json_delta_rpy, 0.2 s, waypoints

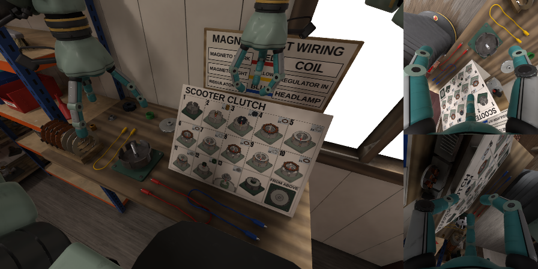R 509 67 319, -1 -1 -100, -100 1 1, 44, tips 0 -34 146, 25 14 145, -25 14 145. L 325 367 288, 0 -1 -100, 32 95 0, 142, tips 0 82 147, 71 -41 147, -71 -41 147. Base. Head 23 42. Camera 102 36 507, 69 29 -67, 38 -92 0

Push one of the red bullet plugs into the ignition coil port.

{"right": {"position": {"x": 31.5, "y": 15.5, "z": -17.9}, "rotation": {"roll": 0.2, "pitch": -0.5, "yaw": 0.0}, "grip": 0.35, "thumb": {"thumb_x": 0.0, "thumb_y": -0.3, "thumb_z": 0.5}, "index": {"index_x": 3.9, "index_y": 2.3, "index_z": 1.3}, "middle": {"middle_x": -3.9, "middle_y": 2.3, "middle_z": 1.3}}, "left": {"position": {"x": -11.2, "y": 60.3, "z": -23.8}, "rotation": {"roll": -0.1, "pitch": 0.1, "yaw": 18.5}}, "head": {"pan": -0.1, "tilt": 0.0}}
